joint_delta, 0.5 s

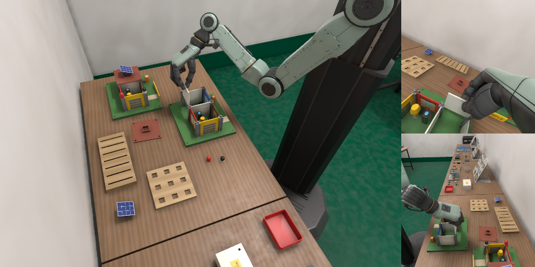R joints 88 23 99 41 -102 -34, 255 -512 968, 17 18 -97, 84 -54 5, 0, tips 20 46 148, 31 64 150, 8 65 149, -14 51 67. Torso joints 680. Base. Camera 914 95 1675, -52 -41 -75, -63 78 1

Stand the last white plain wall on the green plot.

R500480462493544462500t501513495i498492497m500495497r500500500 B500500500
